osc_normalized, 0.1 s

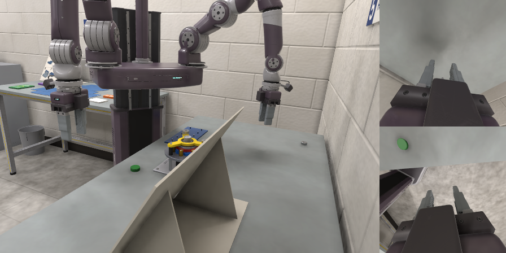R 295 -326 147, 0 0 -100, 70 -72 0, 50. L 349 369 129, -1 -3 -100, -95 31 0, 41. Base. Camera 1067 -377 409, -83 47 -31, 48 88 4

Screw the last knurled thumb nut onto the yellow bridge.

[0.000, 0.000, 0.000, 0.000, 0.000, 0.000, -0.06, 0.021, 0.154, -0.059, 0.004, 0.001, 0.162, 0.14, 0.000, 0.000, 0.000]
